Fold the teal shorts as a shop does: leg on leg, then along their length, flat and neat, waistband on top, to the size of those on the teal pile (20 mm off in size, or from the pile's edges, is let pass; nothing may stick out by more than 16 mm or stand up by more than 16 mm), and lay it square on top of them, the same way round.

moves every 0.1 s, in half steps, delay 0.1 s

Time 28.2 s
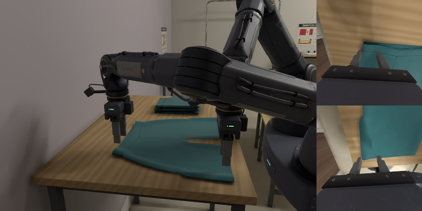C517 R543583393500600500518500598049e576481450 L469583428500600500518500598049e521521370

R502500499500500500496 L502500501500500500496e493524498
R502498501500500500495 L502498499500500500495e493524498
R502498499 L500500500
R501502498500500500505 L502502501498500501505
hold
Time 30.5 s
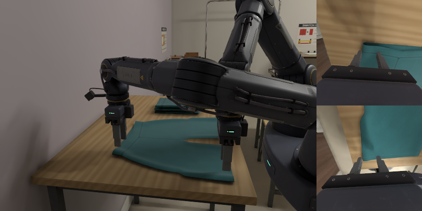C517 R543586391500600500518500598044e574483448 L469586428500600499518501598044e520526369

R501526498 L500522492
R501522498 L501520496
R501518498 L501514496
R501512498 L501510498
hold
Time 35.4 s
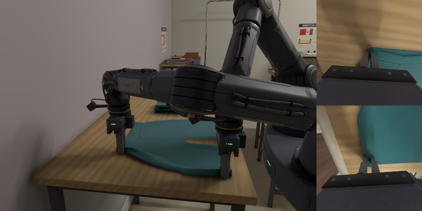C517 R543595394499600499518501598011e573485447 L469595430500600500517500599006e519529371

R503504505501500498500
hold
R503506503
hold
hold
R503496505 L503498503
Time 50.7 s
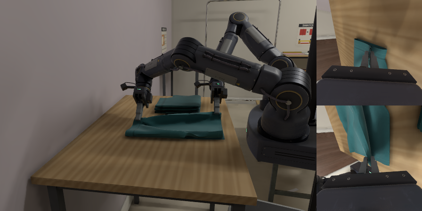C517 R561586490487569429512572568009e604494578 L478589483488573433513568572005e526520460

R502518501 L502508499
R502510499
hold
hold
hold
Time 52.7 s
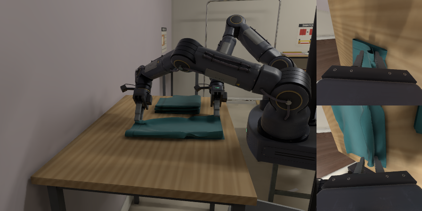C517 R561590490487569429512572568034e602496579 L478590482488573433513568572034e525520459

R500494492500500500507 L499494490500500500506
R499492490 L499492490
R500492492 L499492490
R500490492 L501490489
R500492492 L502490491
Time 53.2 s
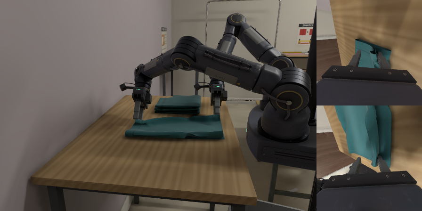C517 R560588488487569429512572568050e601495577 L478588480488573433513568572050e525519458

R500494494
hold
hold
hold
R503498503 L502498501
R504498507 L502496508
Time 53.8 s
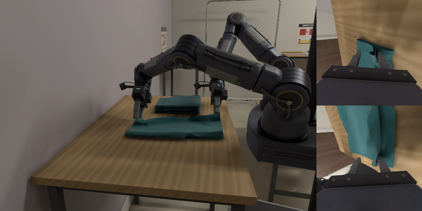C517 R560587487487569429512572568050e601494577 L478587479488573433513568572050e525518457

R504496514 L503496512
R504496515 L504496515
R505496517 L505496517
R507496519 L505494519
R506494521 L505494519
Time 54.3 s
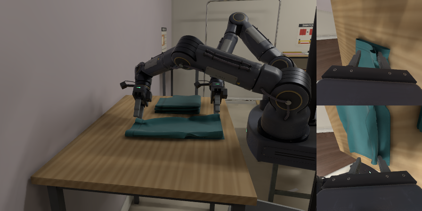C517 R561586491487569429512572568050e605493578 L478586483488573433513568572050e526519460

R504494522 L506492521
R504494522 L506494521
R505494519 L506494521
R505494517 L507494517
R504496514 L505494513
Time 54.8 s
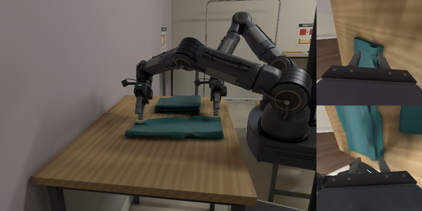C517 R562585496487569429512572568050e610493581 L479585488488573433513568572050e528520465

hold
R502498501
hold
hold
R501498498502498499500
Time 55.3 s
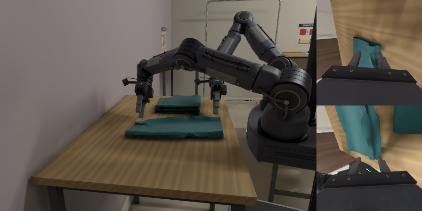C517 R562584499487569429512572568050e612492581 L480585490488573433513568572050e528521466

R501498498502498501500 L501496498501502498504
R499496498503496503500
R499496498503492503505 L503494497503504497500
R499494498505490503500 L504494499505508497500
R501494496505488503504 L503492497505510497500
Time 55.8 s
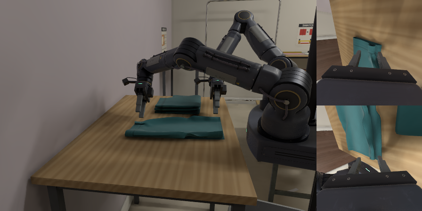C517 R562584498488570430509571570050e612491580 L480584490488574434515567572050e528520465

R499492496508486506500 L503492497505510497500
R499492496508482506500 L505492495507510494500
R499490496508480506500 L505490495507512494500e493488475
R498492494508478508504 L505490495507514494504
R497492495510478508500 L505490495508514492500
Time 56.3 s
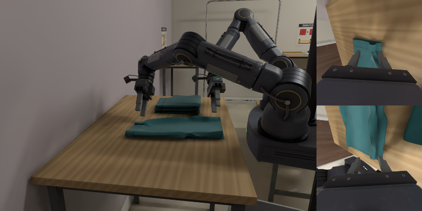C517 R562582498495574433495567574054e610489577 L480582489485578439525563574054e527515460

R497492495511476510507 L505490495510516491507
R497492495511476510500 L505492495510516491500
R497492495513474509509 L507492494510518491503
R495492495513472509500 L507492494510518491500
R494494493513470511503 L506492492510520491503
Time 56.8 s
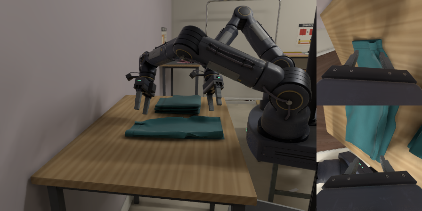C517 R560580497502580440474558577064e607486572 L481580488483584448540554574064e527510452

R496494493513470511500 L506494492510520489500
R496496493513472511503 L506494492512520489503
R494496491513470511500 L507496494512520491500
R494498491513468511503 L508498492512520491500
R492498492513468511500 L508498492512520489500
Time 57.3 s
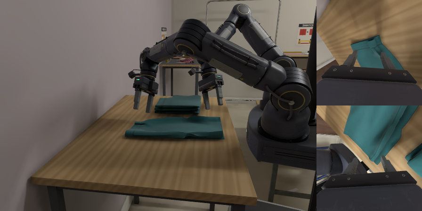C517 R559579495509587452449545573070e602485567 L483579487482590460558543569070e527506443

R492500492515470510500 L508498492512520489506
R492502492515470510500e476504479 L508500492512522491500
R491502490514468513505 L508502492512522491500
R491504490513470511500 L508504492512520489500
R492504492513470511503 L510504491512520489505e495508464
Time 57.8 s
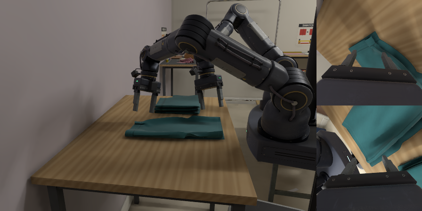C517 R556580493512594467426531559078e596485561 L484580485484595473574530560076e527504433

R492506492513470511500 L508506490510520491500
R492506492513470511503 L508506490510518491503
R491508490513472511500 L508506492510518491500
R491508490513474509500 L508506492510518491500
R491508490511474510500 L508506492510518491500
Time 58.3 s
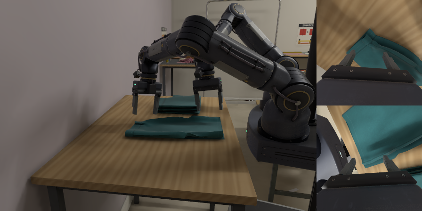C517 R553581491510598481410517540084e591485554 L486581482489598484586517549084e527505424

R492508492511476510504 L508506492510516491504
R494508491511478510500 L508508492508516492500
R494508491508478508500 L508508492506514492500
R494508491508480506500 L507508494507514494500
R494508493508482506503 L507508494507512494503
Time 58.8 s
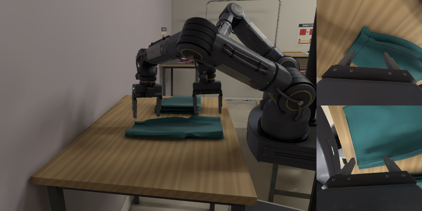C517 R551584488505600492402507521088e587486548 L488584480495600493593507536088e527506417

R496506493508484506500 L506506492507510494500
R497504495506486507500 L505504495505508497500
R497504495505490505500 L505504497503508497500
R497504497503492503500 L505504497503506497500
R499502498502494501500 L503502497501504498500
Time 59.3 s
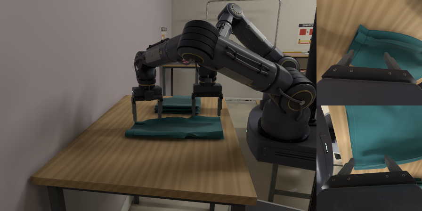C517 R549586486501600499400501507091e585486544 L488585479499600498596501528091e527508413

R502500499501496502500 L504500499
R502500499501498502500 L504500501500502500500
hold
hold
hold
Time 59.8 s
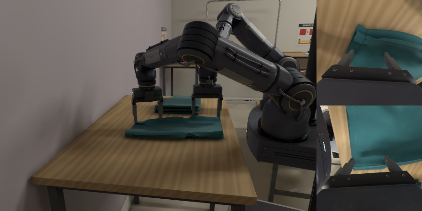C517 R549586486500600500400500504091e584486543 L489586478500600499597500525091e527509413

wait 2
R502498501 L501498502
hold
L502498501
R502498501
hold
R502500501 L502498501
R503506497 L501504504
R505510495 L500510506502500499500
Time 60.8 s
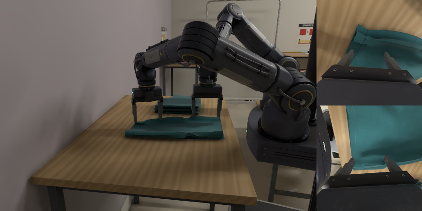C517 R549586486500600500400500504091e584486543 L489586479500600499597500525091e527509413

R505516497 L499514504
R504518499 L502516501e493516498
R502518499 L504518499
R500516500 L502516499
R502514501 L502512499
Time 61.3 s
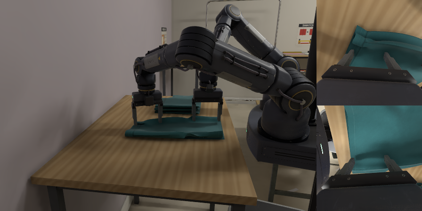C517 R549591485500600500400500504091e582488542 L489591479500600500597499525091e525511413

R503508503 L501508502
R504504507 L502504508
R504502514 L504502515
R505502517 L505500519
R505500519 L505500519
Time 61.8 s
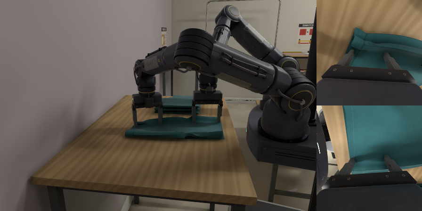C517 R549593487500600500400500504091e582488542 L489593481500600500597499525091e524513414

R505498517502500499500 L507498519
R505498517 L507498517
R505498517 L505498517
R505500519 L505498517
R505498517 L505498519
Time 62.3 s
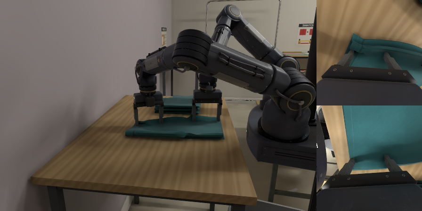C517 R550593492500600500400500504091e583488545 L490593486500600500597500525091e524513418

R505498517 L505498519
R505498517 L505498519
R507500517 L505498517
R505500517 L505498517
R505498517 L505498517
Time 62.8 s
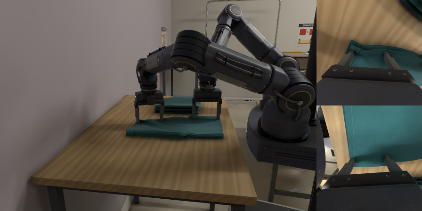C517 R551593496500600500400500504091e585487548 L490593490500600500597500525091e523514422

R505498517e505504519 L507498517
R505496517e507504519 L507496517
R505496517 L505496517
R505496517 L505496517
R507498517 L505496517
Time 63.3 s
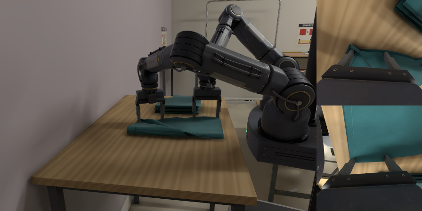C517 R552592501500600500400500504091e588487552 L491592495500600500597500525091e522514425

R504496515 L505496517e495508514
R504490514 L506492515e497506511
R504484509 L505484511e500500508
R504478507 L504476507
R503476503 L503474503
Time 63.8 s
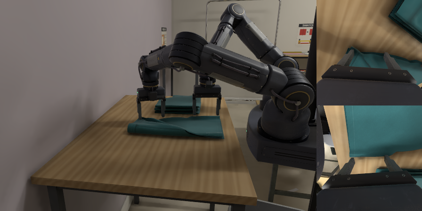C517 R552590504500600500400500504091e591485554 L492590498500600500597500525091e522515428

R502484501 L502482501
hold
R502498499
hold
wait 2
R500498500 L502498493
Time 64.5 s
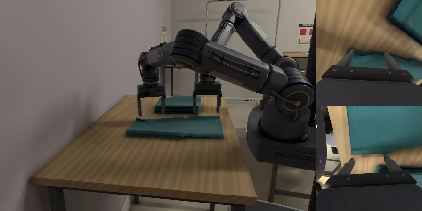C517 R553587504500600500400500504091e593484555 L492587499500600500597500525091e523513428

R498498499 L503496489
R497496497 L505492480501504502500
R495496495500502500497 L509490471501506502497
R492494494498502501507 L513490462500508500507
R488494493498504501504 L515490455499510498504
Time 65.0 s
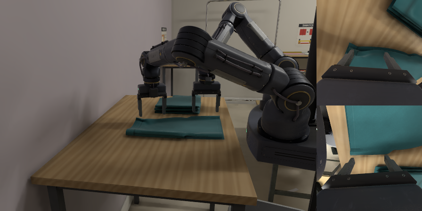C517 R551587504500600500400500505090e592484554 L493586494500600500597500523091e524511424

R486492493500504500500 L520490449500512500500
R485494491500504500504 L523490446500512500504e515486448
R483494490500504500500 L526490443500512500500e519484447
R481494491500504500497 L526490443498514501497e522484451
R477494492500504500500 L531492444498514501500
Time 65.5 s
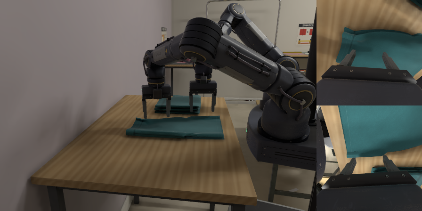C517 R547585502500600500400500508079e590485553 L498584480500600501599500512079e528507412

R477496492501504502497 L534494448500514500497
R475498492501504502500 L539496451500514500500
R473500491500506500497 L540500454499514498497
R473502491 L541502460499514498500
R473502493500504500497 L542504462500514500497e526488464
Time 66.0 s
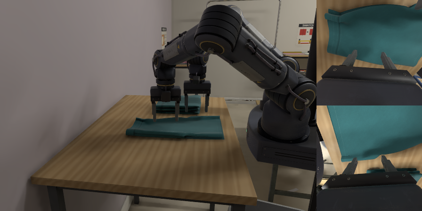C517 R540585499500600500401500513073e586488550 L507583467500600500600500499073e536501400

R475502492501504502500 L543504466500514500500e523490469
R473502493499504502500 L542506472500514500500e522492474
R476504494498504501500 L538506478498512501500
R479504497500504500497 L535508483498510501497
R482502496500502500507 L531506486500508500500
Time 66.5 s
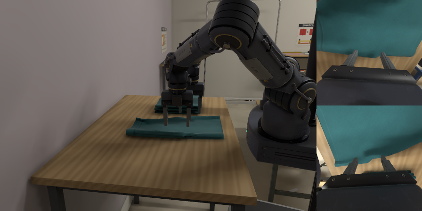C517 R533586497500600499401500516067e582491548 L517585460499600500599501487067e543497392

R486502495501502502500 L529506490500506500500
R491502498 L521502494500504500500
R494500500 L514500496
L508500498500502500500
L504500501
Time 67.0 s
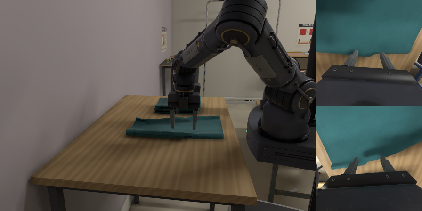C517 R529587496500600500401500517067e579493546 L522587457499600500599501483067e546495390

hold
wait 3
R502504501 L502504499
R504510501 L500508500
R504518501499502498500 L500514500
R504520501 L501516502500500500500
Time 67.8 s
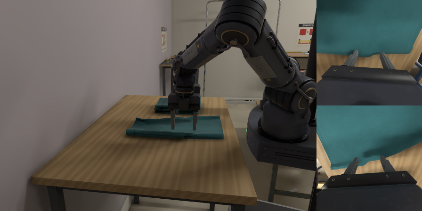C517 R529588496500600500401500517067e579493546 L522588457499600500598501482067e545496390

R502518501 L502516499
R504512501 L502512499
L502506501500500500500
L502502501500500500497
L502498501500500500496
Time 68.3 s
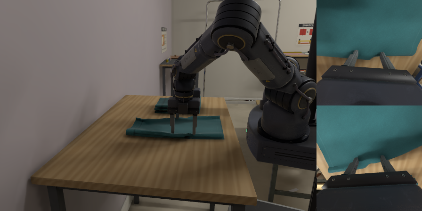C517 R530592496500600500402501518067e577495546 L522592457500600500598500482067e543498390

L502498499500500500509
hold
hold
hold
hold
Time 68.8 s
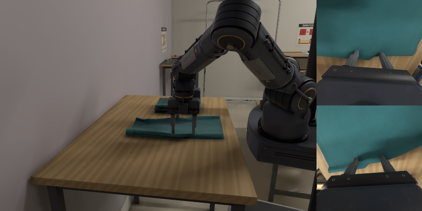C517 R530592497500600500402501518067e578495546 L522592457500600500598500482063e543498390

hold
hold
R502502499 L502500501
R502504499 L502502501
R502506501 L502504501
R502506501 L502504501
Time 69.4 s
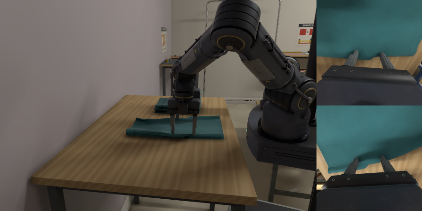C517 R530592496501600500402501518067e577495546 L522592457500600500598500482066e543498390

R502506501 L502504499
R500504500500500500497 L502506499
R500506500501500502509 L502506499
R502506501 L502504501
R502506501 L502504501
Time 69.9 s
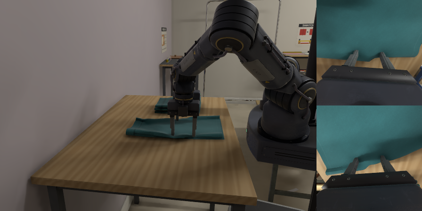C517 R530594496500600500402500518065e577496545 L522594457500600500598500483066e542499391

R502506501 L502504501
L502504501
L502506501
R502504501500500500495 L502504499500500500495
hold
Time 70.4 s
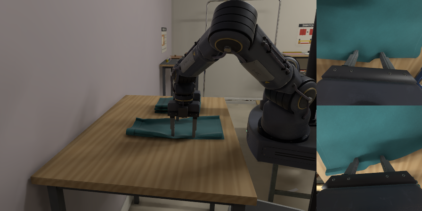C517 R530595496500600500402500518066e576496545 L522595457500600500598500482066e542499391

hold
R502506501 L502504501
hold
R502504501
R502504501500500500496 L502504499500500500496
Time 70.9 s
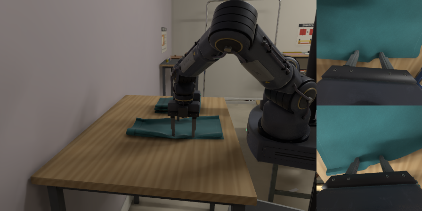C517 R530595496500600500402500518061e576496545 L522595457499600500598501482061e542499391

hold
hold
hold
R502506501500500500495 L502504499499500498495
hold
R502504501
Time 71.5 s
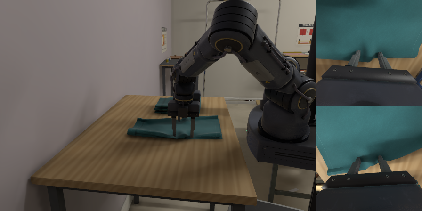C517 R530595496500600499402500518054e576496545 L522595457500600500598500482053e542500391

hold
R502506501500500500495 L504504499500500500495
hold
R502504501
hold
R502504501502500499496 L504504499499500498496
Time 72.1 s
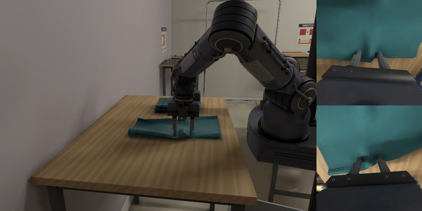C517 R530595496500600499402500518049e576496545 L522595457499600500598501482049e542499391

hold
R502506501 L502504499
hold
R502506501500500500495 L502504499500500500495
hold
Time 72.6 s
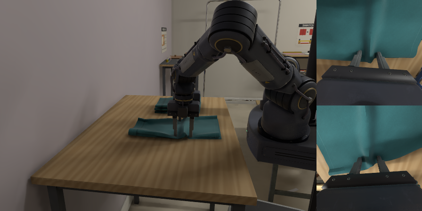C517 R530595496500600500402500518046e576496545 L522595457500600500598500482045e542500391

L504504499
R502504501
R502504501500500500495 L504504499500498500495
hold
hold
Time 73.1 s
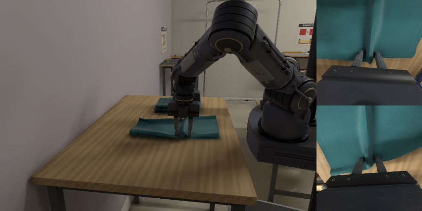C517 R530595496500600500402500518037e576496545 L522595457499600500598501482036e542499391

R502506501 L502504499499500498500
R503506503500500500495 L502504499499500498496
hold
hold
hold
R504504501502500499495 L504506499500500500494
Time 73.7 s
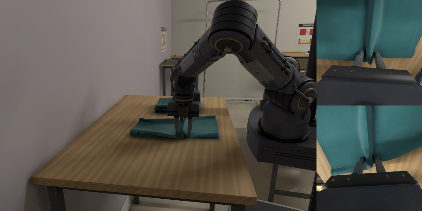C517 R530594496500600499402500518033e576496545 L522595458500600500598500482033e542500391

hold
R502506501 L504504499
hold
R502506501500500500496 L502504499499500498496
hold
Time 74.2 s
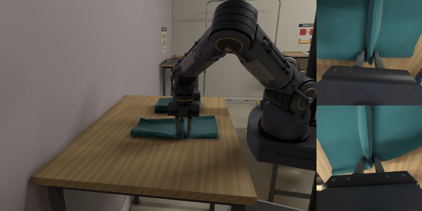C517 R530594496500600500402500518028e576496545 L522594458499600500598501482028e542499391

hold
R502504501
R502504501500500500495 L502506499498500501495
hold
R502506501 L503504497
